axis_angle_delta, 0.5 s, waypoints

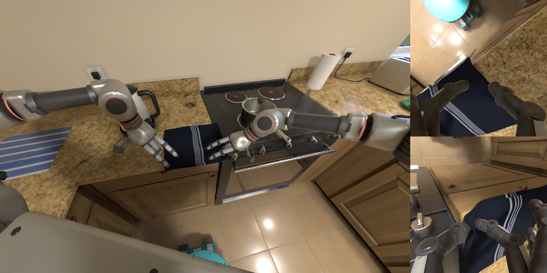R 504 9 940, -4 53 -85, -46 74 49, 0, tips 0 -17 144, 23 77 145, 0 0 143, -23 77 145. L 410 281 999, 4 -17 -99, 36 92 -14, 28, tips 0 24 145, 23 -101 131, 0 -22 146, -23 -102 129. Base. Head 12 46. Camera 129 17 1428, 68 14 -72, 21 -98 0

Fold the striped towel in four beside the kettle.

right position: 0.0 0.0 0.0; rotation: -0.96 -0.24 -0.16 0.7; thumb: 0.0 1.1 -0.5; middle: 0.0 -1.5 -0.8; ring: 0.0 0.0 0.0
left position: -3.8 0.4 -3.8; rotation: -0.69 -0.10 0.72 38.4; gripper: 2.8; thumb: 0.0 0.0 0.0; index: 0.0 -0.3 -0.3; middle: 0.0 0.0 0.0; ring: 0.0 0.0 0.0
base: 0.0 0.0 0.0
